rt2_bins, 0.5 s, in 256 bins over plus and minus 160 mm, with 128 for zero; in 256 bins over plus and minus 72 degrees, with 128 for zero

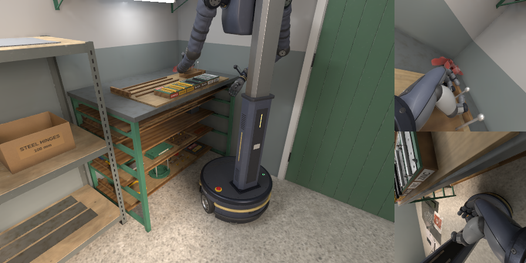R 264 -88 828, -74 66 -11, 47 39 -79, 45, tips 15 17 124, 21 77 125, 4 77 125, -12 78 122, -27 80 109. L 658 71 958, 31 -94 -10, -95 -31 0, 14, tips 17 -26 107, 17 -67 108, 6 -44 74, -10 -40 66, -22 -39 60. Base. Camera -1069 830 1314, 80 -38 -46, -42 -91 1

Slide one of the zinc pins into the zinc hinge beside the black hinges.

0 128 128 128 128 128 128 135 128 128 128 128 128 128 128 128 128 128 128 128 128 128 128 129 125 128 128 128 128 217 128 128 128 128 128 128 128 128 128 128 128 128 128 128 128 128 128 128
